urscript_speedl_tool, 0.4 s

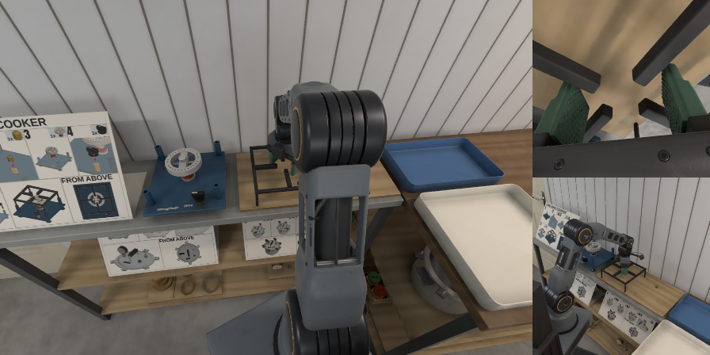R 57 526 549, 0 100 0, 79 0 -62, 68. Base. Head -27 47. Camera 1408, 0 73 68, 100 0 0

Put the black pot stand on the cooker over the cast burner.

speedl(in_tool([0.000, 0.000, 0.019, 0.00, 0.00, 0.00]), a=5)
rq_move(70)
set_base([0.000, 0.000, 0.000])
set_head([0.00, 0.00])
